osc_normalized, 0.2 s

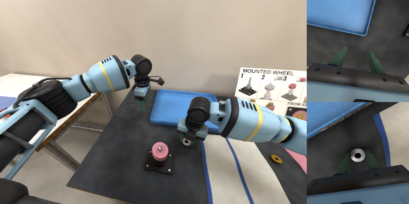R 488 -93 865, 0 1 -100, -20 -98 -1, 39. L 599 138 967, 0 -1 -100, -100 2 0, 59. Base. Camera 201 16 1316, 77 14 -63, 18 -98 0

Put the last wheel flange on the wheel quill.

[0.002, 0.001, 0.160, -0.005, 0.001, 0.002, 1.00, 0.000, 0.000, 0.000, 0.000, 0.000, 0.000, -0.07, 0.000, 0.000, 0.000]
